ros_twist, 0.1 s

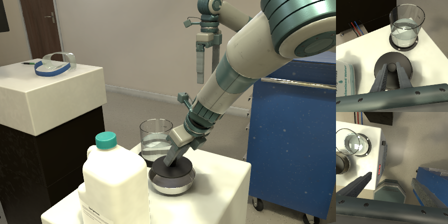R 673 51 269, 0 0 -100, 0 -100 0, 128. L 636 398 96, 52 -16 -84, -29 -96 0, 28. Camera 254 1038 566, 48 -79 -39, -86 -51 -3

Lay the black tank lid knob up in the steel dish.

right_twist: {linear: {x: 0.000, y: 0.001, z: 0.000}, angular: {x: 0.00, y: 0.00, z: 0.00}}
right_gripper: {position: 0.128}
left_twist: {linear: {x: 0.005, y: -0.001, z: -0.063}, angular: {x: 0.00, y: 0.00, z: 0.00}}
left_gripper: {position: 0.018}
